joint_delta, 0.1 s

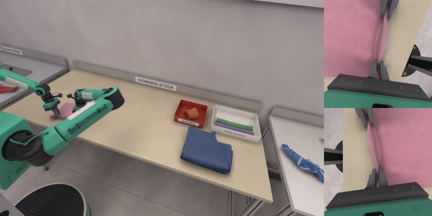R joints 107 30 -118 106 -64 56 -37, 520 -56 28, -15 28 -95, 98 18 -11, 9. L joints 111 36 -122 117 -74 49 -9, 491 87 27, -4 -31 -95, -98 -18 10, 8. Torso joints 529. Base. Camera -225 -852 901, 76 18 -62, 28 -96 7

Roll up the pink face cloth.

R487490518459557557471499 L481506527465578542444501 B500500500
